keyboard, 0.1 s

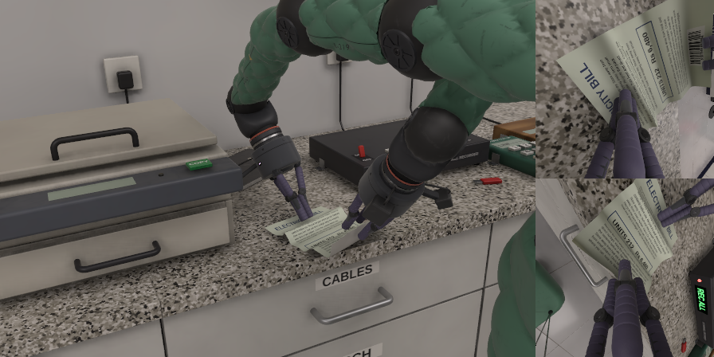R 131 405 780, -31 79 52, -48 -61 64, 22. L 49 436 889, 41 81 -43, 55 -59 -59, 2. Camera 454, -2 38 93, 100 4 0

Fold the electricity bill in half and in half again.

R> f1 x15 L> x2
